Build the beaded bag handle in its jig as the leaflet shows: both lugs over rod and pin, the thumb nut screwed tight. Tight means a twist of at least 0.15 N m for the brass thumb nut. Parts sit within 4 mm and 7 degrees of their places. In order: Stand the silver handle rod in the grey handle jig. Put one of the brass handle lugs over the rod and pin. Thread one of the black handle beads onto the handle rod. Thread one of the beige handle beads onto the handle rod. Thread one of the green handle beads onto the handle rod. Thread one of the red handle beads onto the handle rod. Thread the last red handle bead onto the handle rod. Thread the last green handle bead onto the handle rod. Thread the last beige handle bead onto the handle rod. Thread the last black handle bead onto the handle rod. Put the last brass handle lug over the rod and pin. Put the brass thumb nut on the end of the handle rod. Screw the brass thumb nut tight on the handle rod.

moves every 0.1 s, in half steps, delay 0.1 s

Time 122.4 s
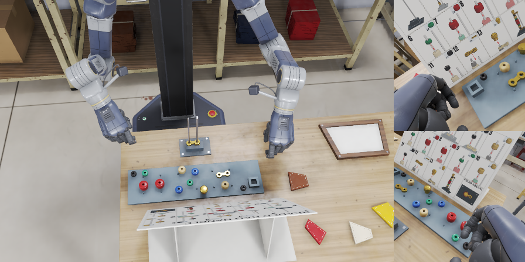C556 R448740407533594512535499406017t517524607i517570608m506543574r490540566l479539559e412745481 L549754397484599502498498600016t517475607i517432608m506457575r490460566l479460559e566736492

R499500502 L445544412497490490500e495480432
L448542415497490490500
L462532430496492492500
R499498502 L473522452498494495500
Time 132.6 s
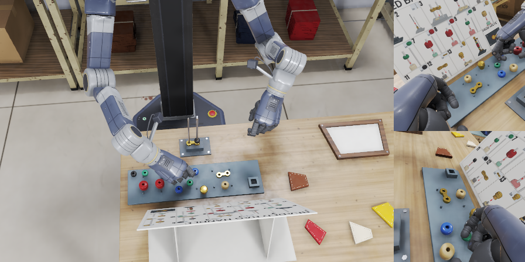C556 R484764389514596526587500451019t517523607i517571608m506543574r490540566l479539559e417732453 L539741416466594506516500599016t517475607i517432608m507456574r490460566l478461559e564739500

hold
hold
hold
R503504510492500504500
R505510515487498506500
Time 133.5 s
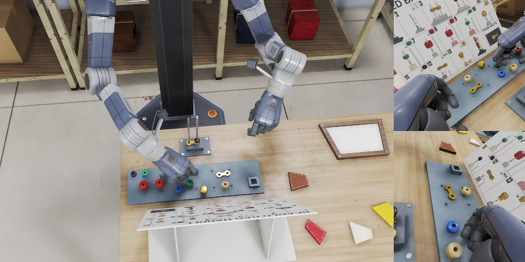C556 R486768391509598517587500451019t517523607i517571608m506543574r490540566l479539559e417735457 L539741416466594506516500599016t517475607i517432608m507456574r490460566l478461559e563739500

hold
hold
hold
Rt501505500i501495500
R497500501
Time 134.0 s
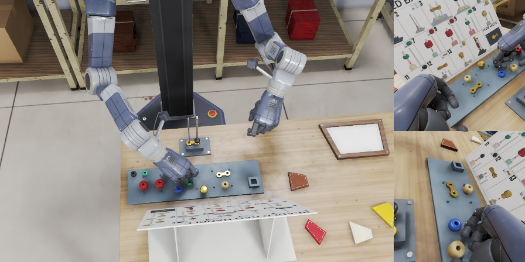C556 R486770391509598517587500451017t517524607i517570608m506543574r490540566l479539559e418735457 L539741415466594506516500599016t517475607i517432608m507456574r490460566l478461559e564739500

Ri501495500
Ri500495500
Ri500495500
Rt500502499i500495500
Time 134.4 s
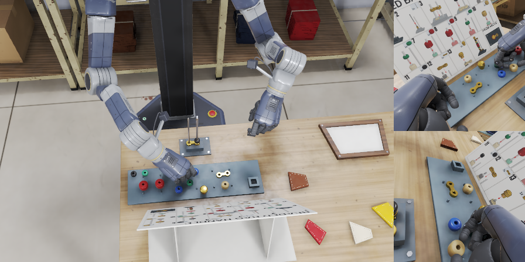C556 R486770391509598517587500451010t518528607i518563608m506543574r490540566l479539559e418735457 L539741415466594506516500599016t517475607i517432608m507456574r490460566l478461559e563739500

Rt500503500i500497500
Rt500500499i500499499
Rt500503498i501496498m500500498r500501498l500500498
Rm500500497r500500497
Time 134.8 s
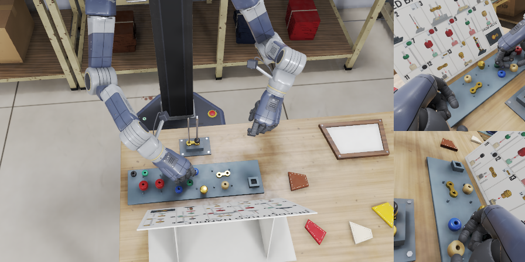C556 R486770391509598517587500451009t517528607i518562608m506543574r490540565l479539559e418735457 L539741416466594506516500599016t517475607i517432608m507456574r490460566l478461559e563739500

Rt500504498i501495498m500500497l501500497
Rm500500497r500500497
Rm500500497r500500497l501501498
Rm500500497l500500498
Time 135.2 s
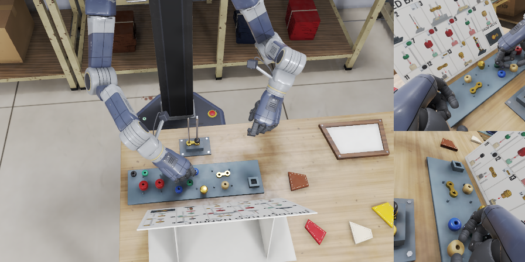C556 R486770391509598517587500451009t518529607i518562608m506543570r490540562l479539556e418735457 L539741416466594506516500599016t517475607i517432608m507456574r490460566l478461559e563739500

Rt500503498m500500497r500500497l500500498
R499488502
R500468504m500500497r500501498l500501498e493490489
R503446510500502500500
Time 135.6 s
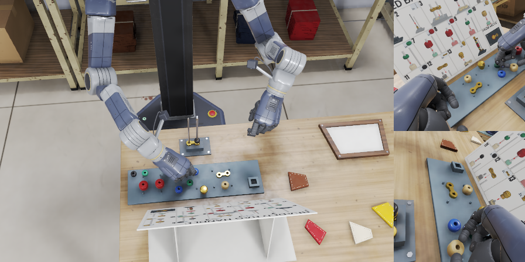C556 R486767391509598516587500451009t518529607i518562608m506543566r490540559l479540553e417735456 L539741415466594506516500599016t517475607i517432608m507456574r490460566l478461559e563739500

R508430520500506500500
R513420528500512500500m500501499r500501499l500501499
R517410534500514500500
R518406539500514500500
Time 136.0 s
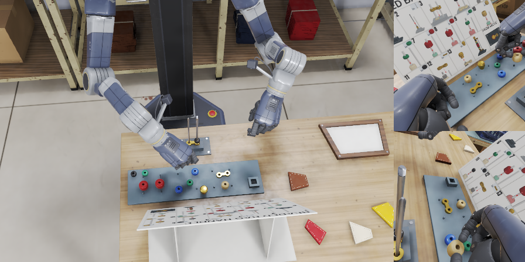C556 R489750396510598515583500445009t518529607i518563608m506544564r490541558l478541552e417733455 L539741416466594506516500599016t517475607i517432608m507456574r490460566l478461559e563739500

R516404542500514500500
R516404542501514498500
R515406540503514499500
R517420540502512501500
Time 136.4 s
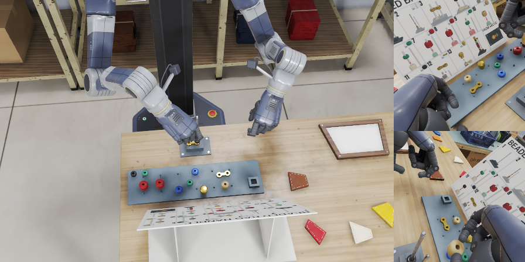C556 R492729405513598514577499436009t518529607i518563608m506544564r490542558l478541552e420730450 L539741416466594506516500599016t517475607i517432608m507456574r490460566l478461559e563739500

R523446549500510500500
R523478549500508500500e510496495
R517508540
R508518524
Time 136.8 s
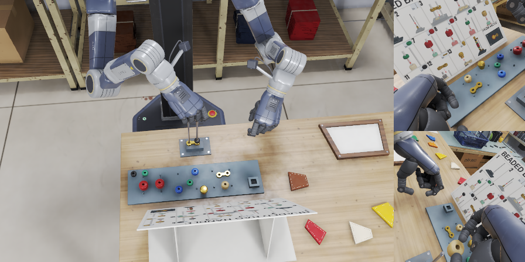C556 R497723414513598513573500431009t518529607i518563608m506544564r490542558l478541552e422729449 L539741416466594506516500599016t517475607i517432608m507456574r490460566l478461559e563739500

R502510511
hold
hold
R500502500
R499504497
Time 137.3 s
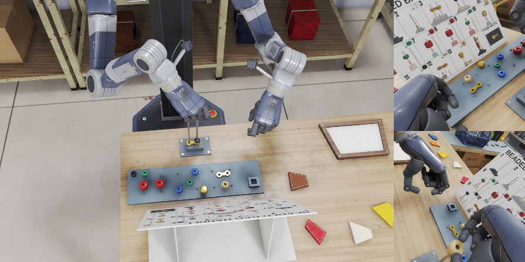C556 R498725415513598514573500431009t518529607i518563608m506544564r490542558l478541552e422730450 L539741415466594506516500599016t517475607i517432608m507456574r490460566l478461559e563739500

R498508499
R497510501
R497514501
R498518499501500498500
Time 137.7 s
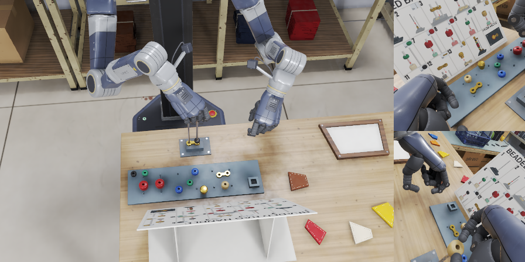C556 R498727415513598514573500432009t518529607i518563608m506544564r490542558l478541552e422731451 L539741415466594506516500599016t517475607i517432608m507456574r490460566l478461559e563739500

R498516499507500494500
R496512499514500486500
R494514498520500480500
R494516498523500477500
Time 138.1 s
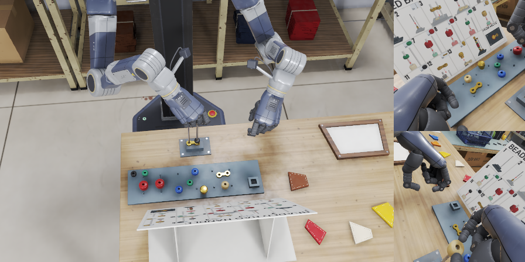C556 R498730414520596521573500432009t518529607i518563608m506544564r490542558l478541552e420734455 L539741416466594506516500599016t517475607i517432608m507456574r490460566l478461559e563739500

R494518498523500477500
R494518498523500477500
R494518498526500475500t499502499i501494497r500501500
R494520500526500475500
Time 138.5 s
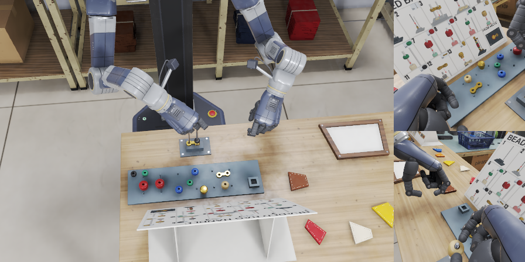C556 R497734414536585538573500432009t518530607i518562608m506544564r490542558l478541552e419738461 L539741415466594506516500599016t517475607i517432608m507456574r490460566l478461559e563739500

R494520500526500475500
R496524499523500477500
R498542499516500485500
R497560501510500491500
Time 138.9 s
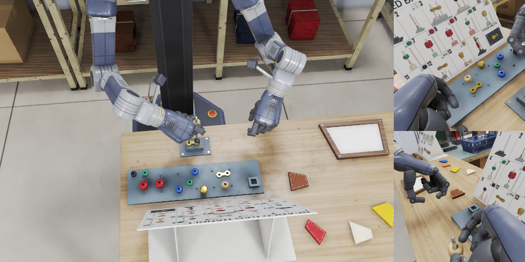C556 R497739415549570552573500432009t518529607i518562608m506544564r490542558l478541552e420740466 L539741416466594506516500599016t517475607i517432608m507456574r490460566l478461559e563739500

R497572503t500504498i501496499
R497576503t499504498i500498500
R497496501
Rt499503499i500498500
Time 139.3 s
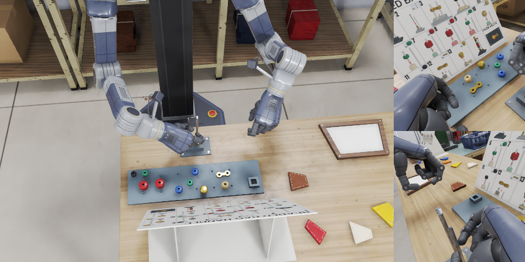C556 R497753415551566555573500432002t519533606i519556606m506544564r490542558l478541552e420743470 L539741416466594506516500599016t517475607i517432608m507456574r490460566l478461559e563739500

R498476499t499503499i500498500
Rt499504499i500498500
R498496499i500498500
Rt499504499i500498500
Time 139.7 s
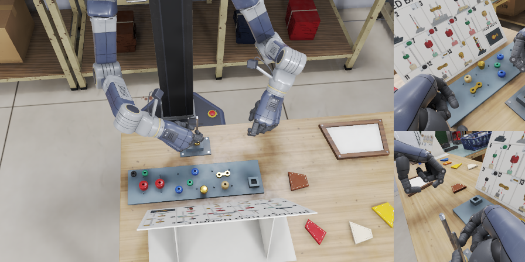C556 R497748415551567554573500432000t518534606i519554606m506544564r490542558l478541552e420742470 L539741416466594506516500599016t517475607i517432608m507456574r490460566l478461559e563739500

Ri500498500
Rt499504498i500498500 Lt500501500i500499500
Rt499501499i499502500m500500501r500500501l500500501 L482500491500494500500
Rt498493502i498513502m500501504r500500503l501499504 L461502479500484500500
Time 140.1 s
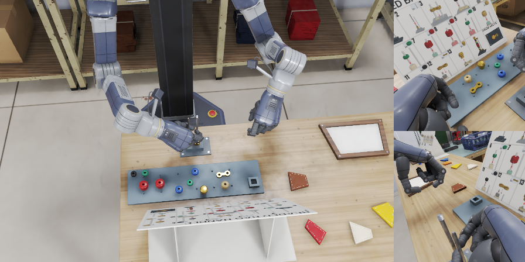C556 R497748415551567554573500432000t518535606i519553606m506544564r490542558l478541552e420742470 L537741415465594505514500599017t517476607i517431608m507456574r490460566l478461559e563739500

R486494486t498484500i497522501m500500504r500498506l501497504 L436504466500476500500
R469488474t497486499i497520500m500499508r500499504l501498505 L420506458497468501500
R451484465t496489499m500499507l500499504 L409506452497464501500
R439482463499502502500t496493498r500500502 L407504451499464502500
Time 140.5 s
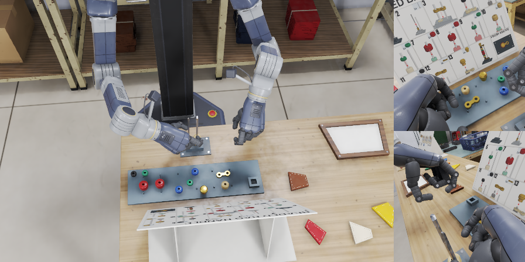C556 R492746410551567554573500431025t516519607i516575607m506543573r490541563l479539558e419741467 L522743405464593497492500600017t517476607i517431608m507456574r490460566l478461559e558741494

R425480477495506507500t500497499i500501500 L407502451500464500500
R411474493492512510500t501500499r500500502 L407502451497462501500e480482427
R403470498491514514500r500500502 L407504453497462501500e471476421
R399470497492514516500t501501500r500499501 L410504454497464501500e459472419
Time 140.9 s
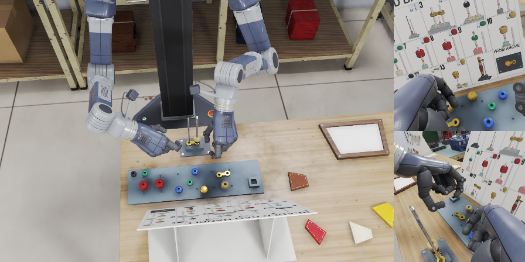C556 R474742406550573546567501426028t516517606i516576607m506544574r490541565l479539559e414741468 L502744394466593488466500594017t517476607i517431608m507456574r490460566l478461559e553737478

R398470494492514516500r500499501 L419506460497464501500e450474426
R397470496491516514500 L428508469497462501500e444476437
R397468501491516514500 L430514483499464502500
R397470501492514516500 L426520492499466502500
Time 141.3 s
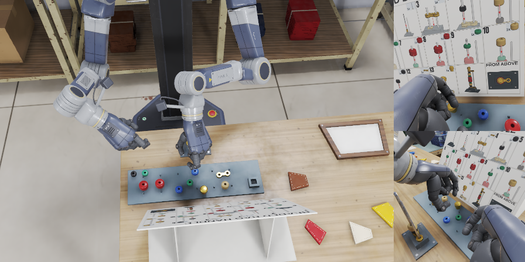C556 R451736405547581535557502418027t516518607i516576607m506544574r490540566l479539559e408740469 L485746386470593478442500581017t517476607i517431608m507456574r490460566l478461559e541731464

R397470501492514516500 L421532501497464501500
R398468499490514516500 L413542511497464501500
R398468499491514514500e455482496 L415552522499464502500
R398468499491514514500e435476504 L422558531499466502500
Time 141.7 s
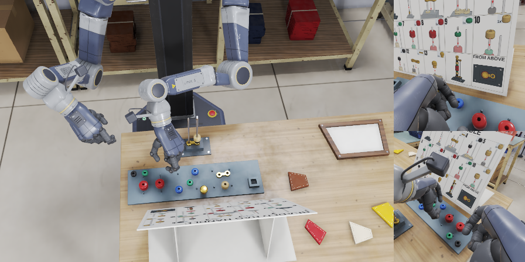C556 R428729403541588524547502412027t516518607i516576607m506544574r490540566l479539559e400737468 L467755387476593470422500563017t517476607i517431608m507456574r490460566l478461559e523728458

R400470499490514516500e423472512 L441550532499472502500
R404472499492516516500e427470518 L461536526497478501500
R422478499493514512500e443472517 L479520516499488502500
R445484499495508509500e457478514 L495506509
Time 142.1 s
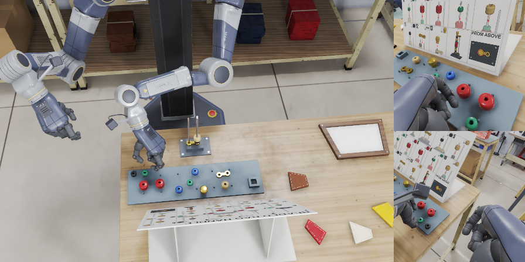C556 R407724402534593514537501407027t516518607i516576607m506544574r490540566l479539559e386731472 L457764392481592466413500549017t517476607i517431608m507456574r490460566l478461559e512726459

R470492500496504505500e473486509
R489496500 L504498501500500500500
hold
hold
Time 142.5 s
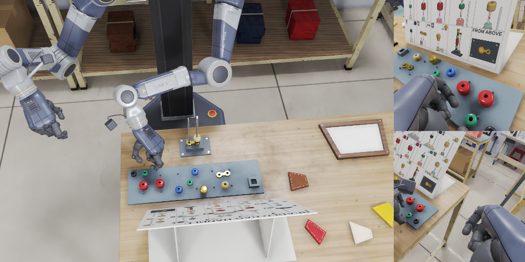C556 R403723402532594512536500407027t516518607i516576607m506544574r490540566l479539559e382730473 L457764392481592466413500549017t517476607i517431608m507456574r490460566l478461559e512726459

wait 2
R506498502
R508498503
L501500503
hold
